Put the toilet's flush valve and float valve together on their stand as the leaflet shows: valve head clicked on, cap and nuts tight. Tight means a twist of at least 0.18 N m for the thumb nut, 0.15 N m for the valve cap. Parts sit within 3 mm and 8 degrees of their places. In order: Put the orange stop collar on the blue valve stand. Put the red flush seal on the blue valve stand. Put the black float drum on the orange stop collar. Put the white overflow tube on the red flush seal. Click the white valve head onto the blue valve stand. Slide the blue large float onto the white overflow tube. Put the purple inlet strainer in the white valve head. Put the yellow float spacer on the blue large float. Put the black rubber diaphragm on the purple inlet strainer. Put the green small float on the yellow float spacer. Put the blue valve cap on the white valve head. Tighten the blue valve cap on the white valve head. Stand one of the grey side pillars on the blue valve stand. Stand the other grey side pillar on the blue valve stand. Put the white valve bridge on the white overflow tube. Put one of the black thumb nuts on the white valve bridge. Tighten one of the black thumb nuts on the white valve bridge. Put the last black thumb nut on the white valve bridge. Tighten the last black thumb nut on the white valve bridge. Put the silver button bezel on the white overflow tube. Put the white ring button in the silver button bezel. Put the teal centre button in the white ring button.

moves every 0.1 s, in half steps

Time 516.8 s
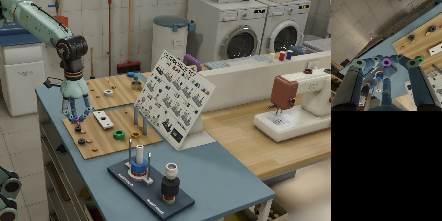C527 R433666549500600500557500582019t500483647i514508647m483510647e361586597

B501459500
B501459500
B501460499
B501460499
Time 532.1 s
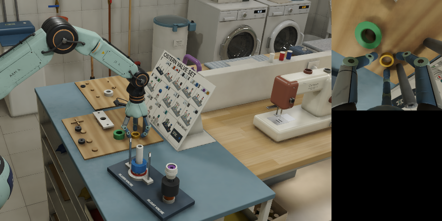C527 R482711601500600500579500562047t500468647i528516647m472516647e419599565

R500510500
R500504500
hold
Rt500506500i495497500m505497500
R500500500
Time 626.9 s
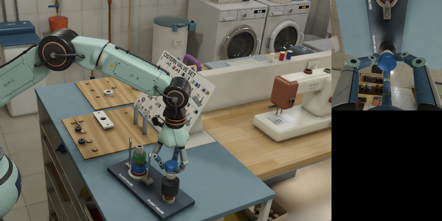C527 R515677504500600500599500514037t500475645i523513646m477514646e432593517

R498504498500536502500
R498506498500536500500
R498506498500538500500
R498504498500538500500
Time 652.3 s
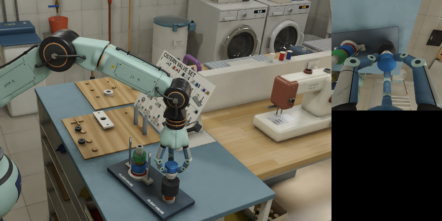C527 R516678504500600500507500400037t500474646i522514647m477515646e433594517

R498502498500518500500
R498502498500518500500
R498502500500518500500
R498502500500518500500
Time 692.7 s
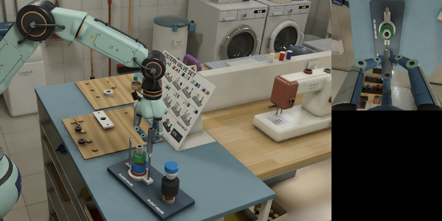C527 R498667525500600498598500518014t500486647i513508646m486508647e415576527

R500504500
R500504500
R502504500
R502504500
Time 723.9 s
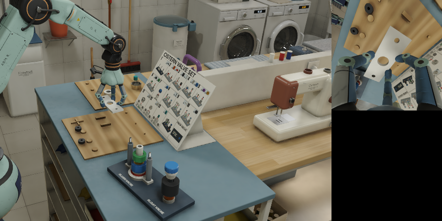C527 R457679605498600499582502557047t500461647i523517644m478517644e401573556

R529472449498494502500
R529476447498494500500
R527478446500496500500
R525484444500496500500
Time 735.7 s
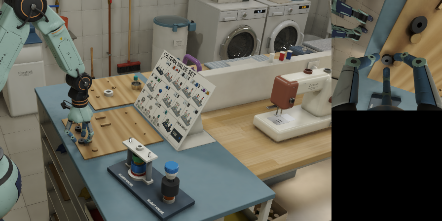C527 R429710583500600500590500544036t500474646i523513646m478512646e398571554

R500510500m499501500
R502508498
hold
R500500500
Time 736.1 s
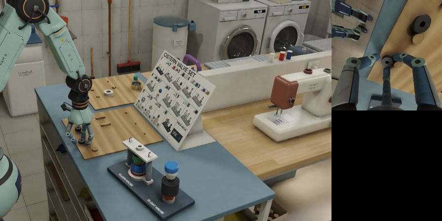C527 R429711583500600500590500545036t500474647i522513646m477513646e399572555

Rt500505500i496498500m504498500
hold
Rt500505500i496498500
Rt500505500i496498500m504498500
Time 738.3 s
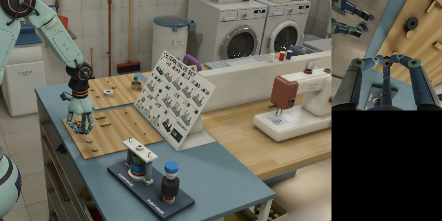C527 R431698582500600500587500550021t500483646i516509646m483510646e391566547

R527468477500476500500
R528472473498474500500
R528474473498472500500
R527474475500472500500i487495494
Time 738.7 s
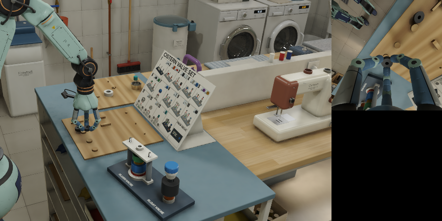C527 R437691576500600500575500566021t500483646i516509646m483510646e389564543

R527472475500472500500
R529472475500472500500
R532470474498472500500
R529470475498472500500
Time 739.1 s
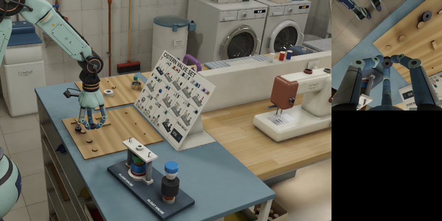C527 R442686571500600500562500579021t500483646i515510646m482510646e388563539

R529470475500472500500
R529470475500474500500
R527470477498474500500
R527470477498472500500
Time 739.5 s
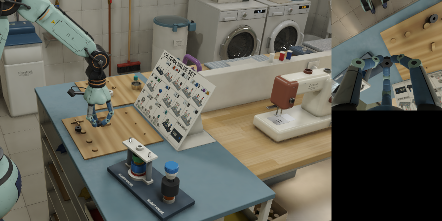C527 R449678565500600500542500591021t500483646i515510646m482510646e387562537

R527474479500472500500
R529474479500472498500
R529476477500472500500
R531480476500472500500
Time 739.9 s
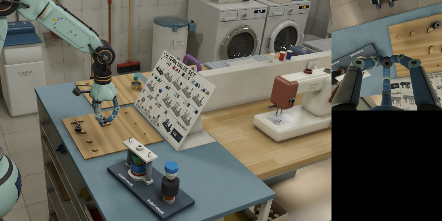C527 R455672560500600500521500598021t500483646i515510646m482510646e387562535

R531484476498474500500
R529488477498474500500
R529492477500472500500
R529496475500472500500
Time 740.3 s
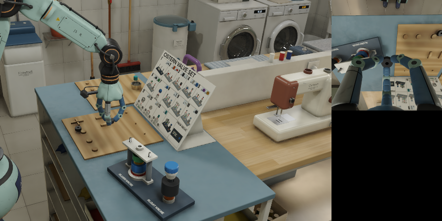C527 R461670555500600500501500600021t500483646i515510646m482510646e390563535

R532500474500472498500i488493494m514493494
R532502474500474498500
R529502475498474500500
R529502477498472500500
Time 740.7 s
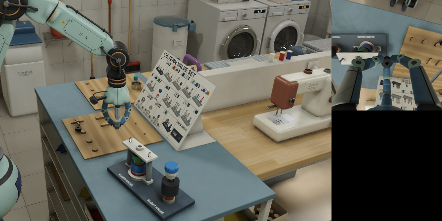C527 R468670549500600500480500598021t500483646i516509646m483510646e394565534

R531502480500472500500
R531502478500472500500
R529500477500472500500
R529500475500474498500
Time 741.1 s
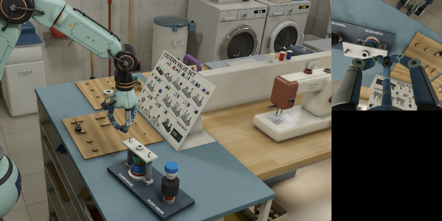C527 R475670544500600500459500591021t500483646i516509646m483510646e399567533

R529498475500474498500
R529498475498472500500
R531500476498472500500
R531500476500472500500
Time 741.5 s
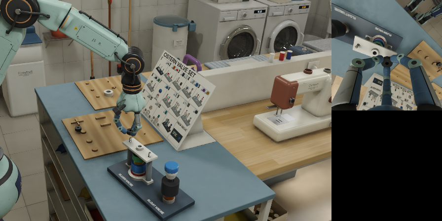C527 R481670538500600500441500581021t500483646i516509646m483510646e404569532

R530500473500472500500
R530498473500472498500
R529498475500474498500
R529498477500474500500
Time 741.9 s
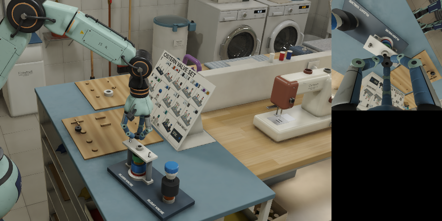C527 R488669532500600500426500567021t500483646i516509646m483510646e409572530

R529500479498474500500
R527500479498476500500
R524500482500480500500t499509496i487495494m514492493
R522500484500482498500
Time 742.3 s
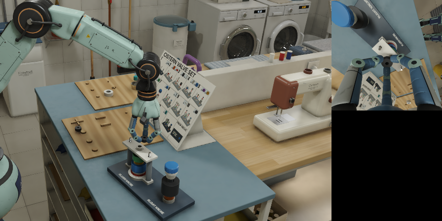C527 R494669528500600500415500552021t500483646i516509646m483510646e413575528

R517502485500484498500
R515510489500486500500
R512516490500488500500
R509520494500492500500
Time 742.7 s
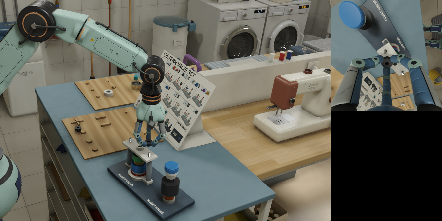C527 R497671525500600500410500543021t500483646i515509646m483510646e416577527

R507520497
R505514497500498500500
R503508496
R502504498
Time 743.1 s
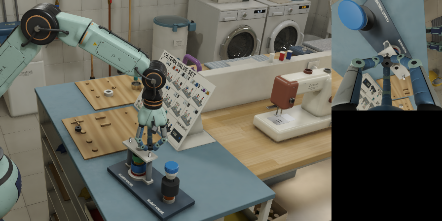C527 R498674524500600500409500541021t500483646i515509646m483510646e418578527

hold
hold
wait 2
R498502498
R498504498
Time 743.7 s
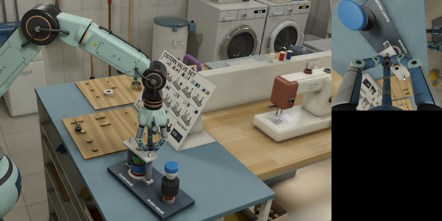C527 R498675524500600500409500541021t500483646i515509646m483510646e418578527

R498504498
R498506500
R500508500
R500508500
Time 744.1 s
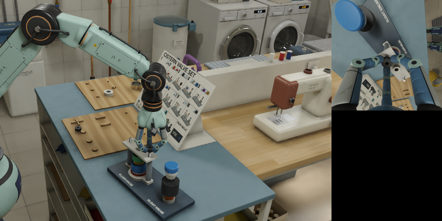C527 R498676524500600500409500541021t500483646i515509646m483510646e419579527

R500506500
R500504500
R500504498
R500504498
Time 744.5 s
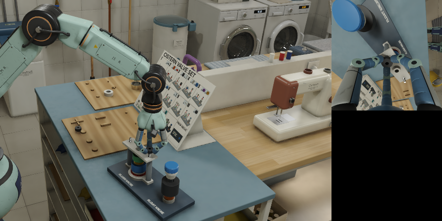C527 R498677524500600500409500541021t500483646i515509646m483510646e419579527

R500504500
R500504500
R500504500
hold
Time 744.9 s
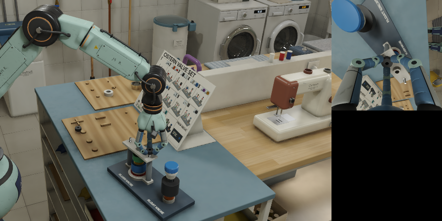C527 R498678524500600500409500541021t500483646i515509646m482510646e419579527

R500502502
R500504502
hold
R498502500
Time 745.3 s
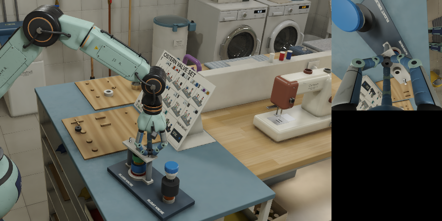C527 R498679524500600500409500541021t500483646i515509646m482510646e420579527

R498502500
R500504500
hold
R502504500t499508496i488494494m515493492
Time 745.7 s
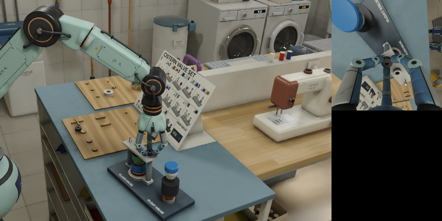C527 R498679524500600500409500541021t500483646i515509646m482510646e420580527

R500504500
R500504500
hold
R500500500
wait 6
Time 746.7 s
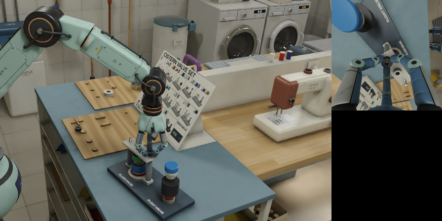C527 R498680524500600500409500541021t500482646i516509646m483510646e420580527

R502502500500504500500
R500502500500510500500
R500502500500518500500
R500502498500526500500
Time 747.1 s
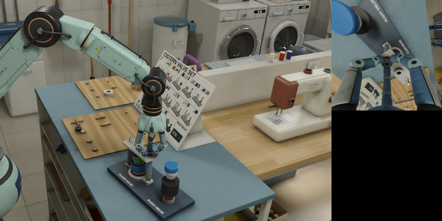C527 R498680524500600500413500550021t500483646i516508646m483511645e420580527

R500502498500532500500
R500502498500536500500
R500502498500538500500
R500502498500540500500
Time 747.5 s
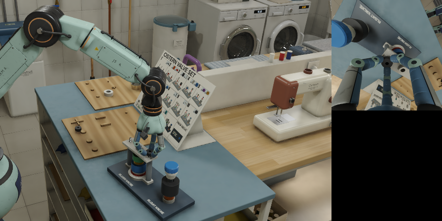C527 R498680524500600500430500571021t500483646i516508646m483511646e420580527

R500502500500540500500t499508497i487496494m513491493
R500502498500540500500
R500502498500540500500
R500502498500538500500
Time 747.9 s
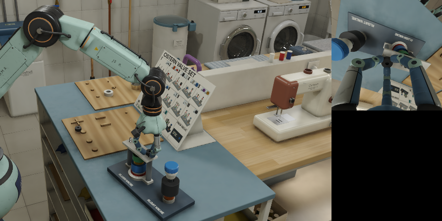C527 R498680524500600500454500589021t500483646i516509646m483511646e420580527

R500502500500540500500
R500502500498540500500
R500502498498540500500
R500502498500538500500
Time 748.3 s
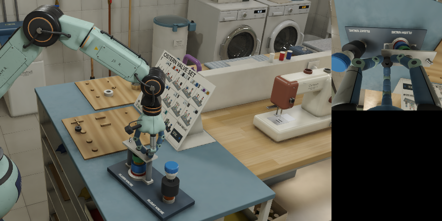C527 R498680524500600500479501598021t500483646i516509646m483511646e420580527

R500500498500538500500
R500502498500540500500
R500502498500540500500
R500502498500540500500
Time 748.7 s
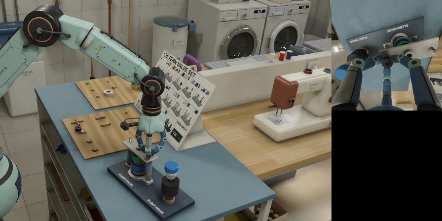C527 R497680524500600500511500599021t500483646i516509646m483511646e420580527

R500502498500538500500
R500500498500540500500
R500502498500540500500
R500502498500538500500t499507497i487496494m513490493
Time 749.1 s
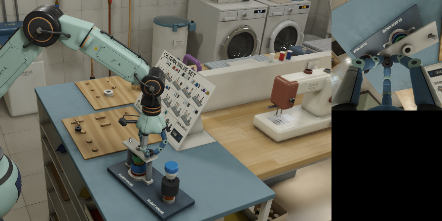C527 R497680524500600500540500592021t500483646i516509646m483511646e419579527

R500500498500540500500
R500502498500540500500
R500502498500538500500
R500500498500538500500
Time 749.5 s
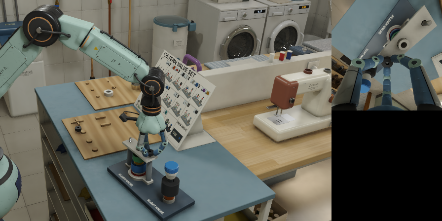C527 R497680525500600500562500578021t500483646i516509646m483511646e419579527

R500502498500540500500
R500502498500540500500
R500502498500540500500
R500502498500540500500
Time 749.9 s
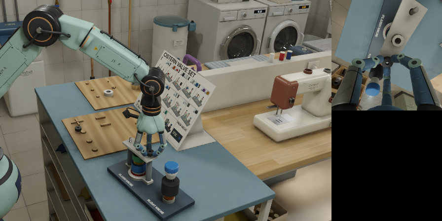C527 R497680525500600500584500554021t500483646i516509646m483511646e419579527

R500500498500540500500
R500502498500540500500
R500502498500540500500
R500500498500538500500
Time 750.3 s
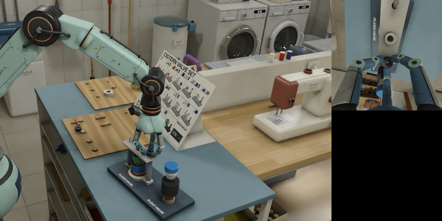C527 R497680525500600500596500527021t500483646i516509646m483511646e419579527

R500502498500538500500
R500502498500540500500
R500502498500540500500t499507497i486497494
R500502498500540500500
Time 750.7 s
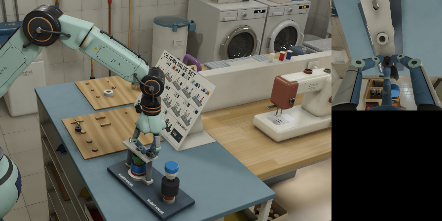C527 R498680525500600500600500497021t500483646i516509646m483510646e419579527

R500500498500538500500
R500502498500540502500
R500502498500540502500
R500502498500540500500
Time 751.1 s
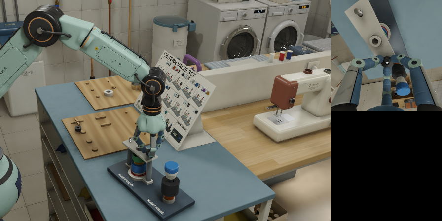C527 R498680525499600500595501468021t500483646i516509646m483510646e420580527

R500502498498540500500
R500500498500540500500
R500502498500540500500
R498502498500540500500
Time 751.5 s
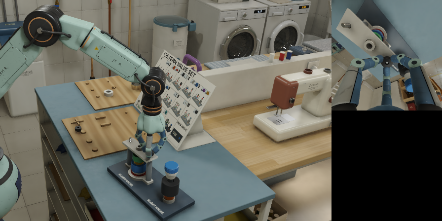C527 R498680525500600500581500442021t500483646i516509646m483510646e420580527

R498502498500538500500
R500502498500540500500
R498502498500540500500
R498502498500538500500
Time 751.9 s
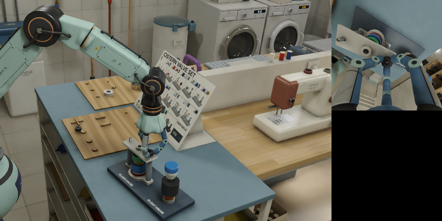C527 R498680525500600500561500421021t500483646i516509646m483510645e420580527

R500500498500538500500
R500502498500540500500
R498502500500540500500
R498502500500540500500
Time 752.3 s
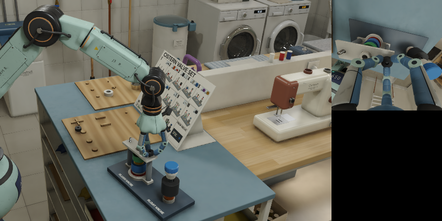C527 R498680525500600500535500406021t500482646i516509646m483510645e420580527

R498502498500540502500
R498502498500540502500
R500502500500540500500
R498502500500540500500
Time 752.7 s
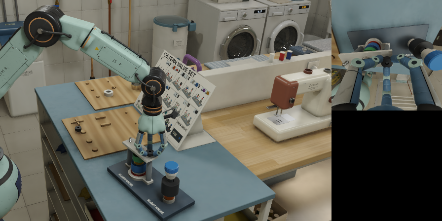C527 R498680525500600501506501400021t500482646i516509646m483510646e420580527

R498502500500538500500
R500502500500540500500
R498502500500540500500
R498502500500540500500
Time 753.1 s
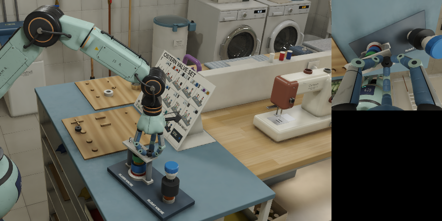C527 R498680525500600501477501403021t500482646i516509646m483510645e420580527

R500502500500540502500
R500502500500540502500
R500502500500538500500
R498502500500538500500
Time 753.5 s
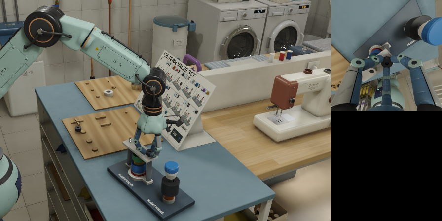C527 R499680525500600501449501414021t500482646i516509646m483510646e420580527

R498502500500540500500
R500502500500540500500
R500502500500538500500
R500502500500538500500
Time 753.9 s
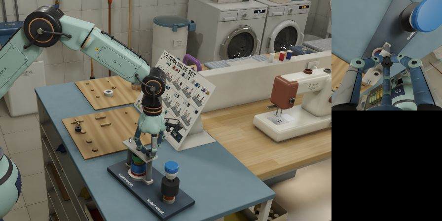C527 R499680525500600501426501433021t500482646i516509646m483510646e420580527

R500502500500540500500
R500502500500540500500
R500502500500540500500
R500502500500538500500
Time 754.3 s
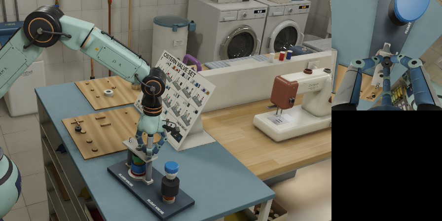C527 R499680524500600501411501454021t500482646i516509646m483510646e420580527

R500502500500534502500
R500502500500528502500
R500502500500522500500
R500502500500516500500t499508497i487496494m513493493
